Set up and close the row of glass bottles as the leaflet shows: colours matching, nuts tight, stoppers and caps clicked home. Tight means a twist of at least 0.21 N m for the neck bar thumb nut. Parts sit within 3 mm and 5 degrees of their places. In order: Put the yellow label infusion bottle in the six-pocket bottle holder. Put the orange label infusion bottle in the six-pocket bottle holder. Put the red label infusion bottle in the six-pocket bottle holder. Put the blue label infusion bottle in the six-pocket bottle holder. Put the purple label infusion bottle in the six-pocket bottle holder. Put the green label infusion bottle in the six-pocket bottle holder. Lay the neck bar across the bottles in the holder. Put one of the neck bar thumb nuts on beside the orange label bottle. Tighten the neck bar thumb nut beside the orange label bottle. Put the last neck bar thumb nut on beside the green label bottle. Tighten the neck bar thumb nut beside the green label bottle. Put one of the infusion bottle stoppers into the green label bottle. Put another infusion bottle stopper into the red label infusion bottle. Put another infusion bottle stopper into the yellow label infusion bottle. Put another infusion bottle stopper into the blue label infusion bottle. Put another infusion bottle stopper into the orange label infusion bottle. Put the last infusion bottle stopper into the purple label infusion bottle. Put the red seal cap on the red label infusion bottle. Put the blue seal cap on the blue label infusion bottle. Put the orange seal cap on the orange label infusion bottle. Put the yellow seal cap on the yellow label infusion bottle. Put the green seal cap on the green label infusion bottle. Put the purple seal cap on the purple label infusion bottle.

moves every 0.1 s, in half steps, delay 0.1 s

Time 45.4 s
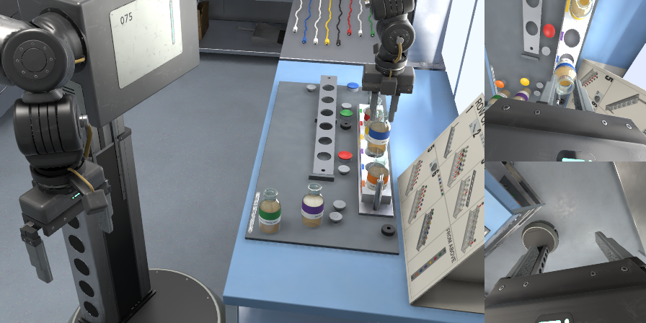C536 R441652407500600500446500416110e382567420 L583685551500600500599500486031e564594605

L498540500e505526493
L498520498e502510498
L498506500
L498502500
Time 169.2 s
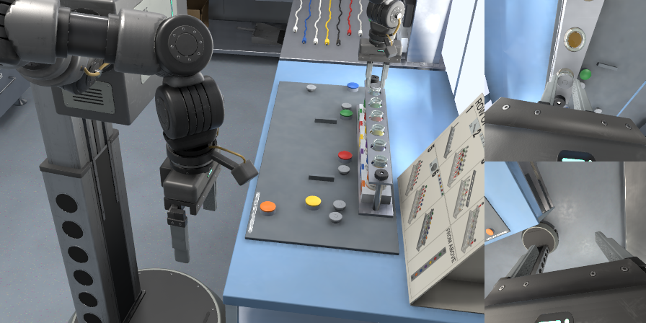C536 R483653418500600500472500404110e423567415 L593698621500600500401500514029e546605653

L500514502
hold
L500508502
L500502502
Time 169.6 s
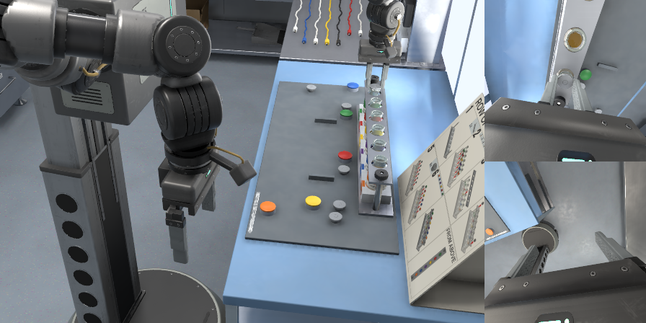C536 R483653417500600500472500404110e423567414 L593699621501600500401501513029e546605652

L500498502
L498496502
hold
hold
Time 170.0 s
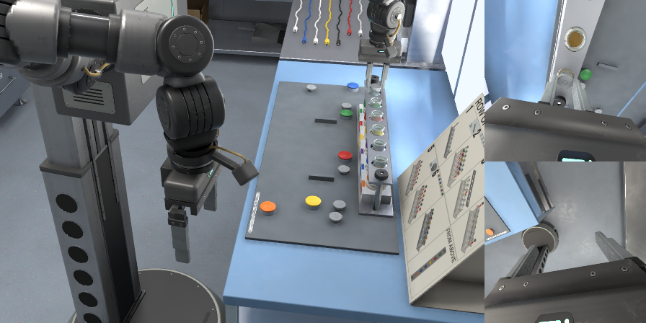C536 R484653418500600500472500404110e423567415 L593699621500600500401500514029e546605653

L500496500
hold
hold
hold
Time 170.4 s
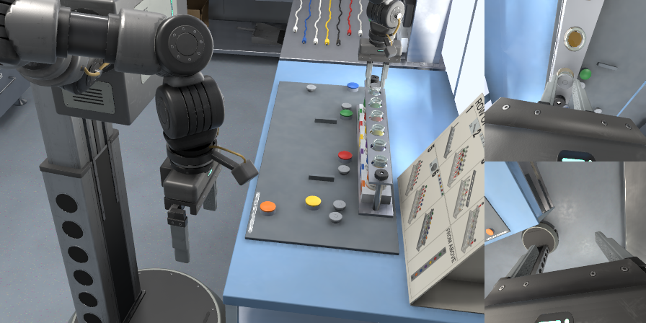C536 R484653418500600500472500404110e423567415 L593698621500600500401500514029e546605653

L500502500
L500506500
hold
hold
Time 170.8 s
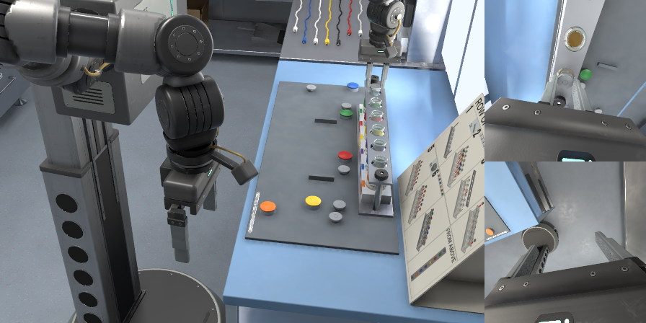C536 R483653418500600500472500404110e423567415 L593699621500600500401500513029e546605653

hold
L500504500500502500514
hold
L498504500500500500500
hold
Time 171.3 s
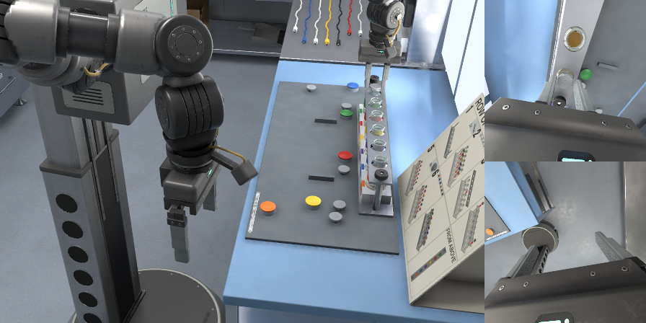C536 R483653418500600500472500404110e423567414 L593699621500600500401500514034e546605653

hold
L500498500
L500492500
L500480500
L496470504500494500500
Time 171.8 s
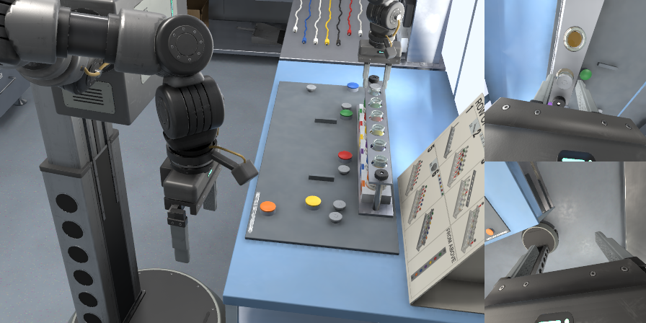C536 R483653418500600500472500404110e423567415 L593699621500600500401500514043e546605653

L489466513500482500500
L482468520500472500500
L477478525500466500500
L475488529500464500500
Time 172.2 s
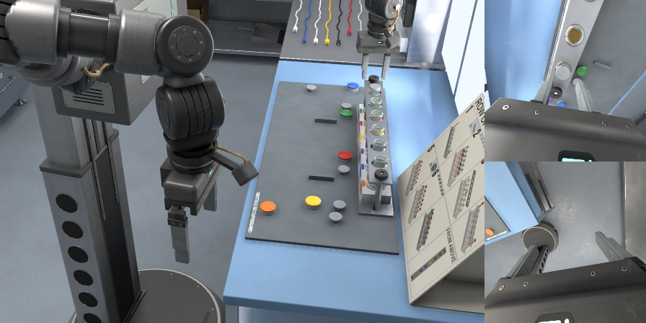C536 R484653418500600500472500404110e423567415 L591692623501600500400501502043e544602657

L475494529500462500500
L475500527498462502500
L475504527498460502500
L475508529500462500500
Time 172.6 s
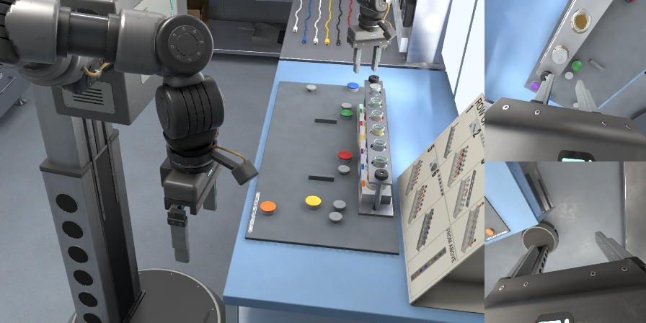C536 R483653418500600500472500404110e423567415 L585690629500600500403500475043e540602665

L475512529500462500500
L475516527500462500500
L475522527500460500500
L479538525500466500500
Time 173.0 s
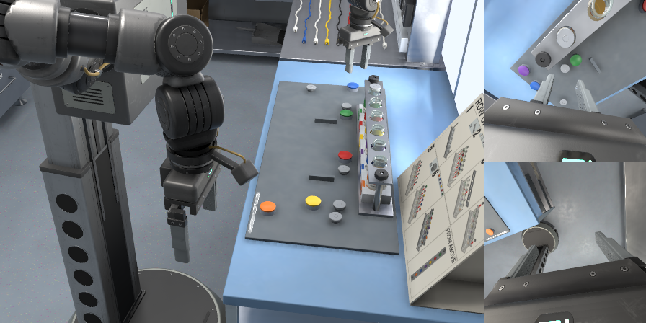C536 R483653418500600500472500404110e423567415 L580693635500600500414500449043e536605672

L484560518500476500500e495524511
L491568509500488500500e502528502
L496562504
L500544500
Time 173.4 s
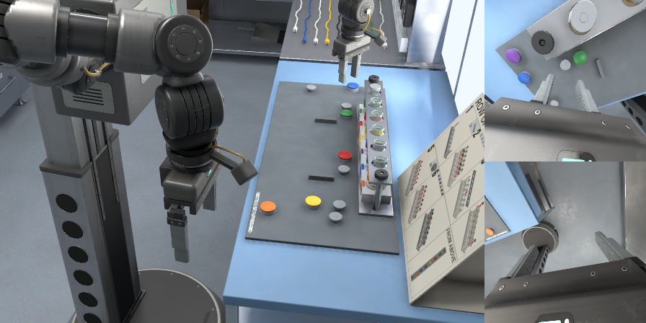C536 R483652418500600500472500404110e423567415 L577704639500600500425500433043e535610675

L500526500500500500500
L500512500
L500506500
hold
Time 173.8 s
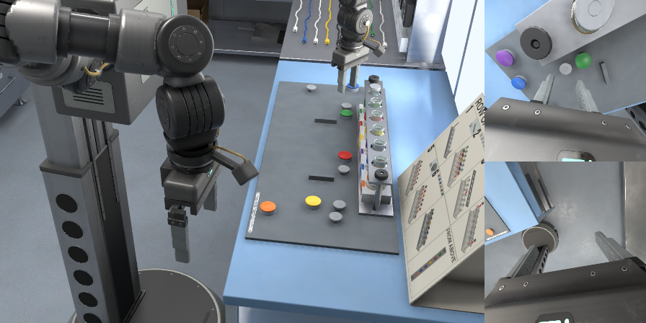C536 R484653418500600500472500404110e423567414 L577711639500600500426500433043e535614674

hold
hold
L500510500
L498524500
L498546500
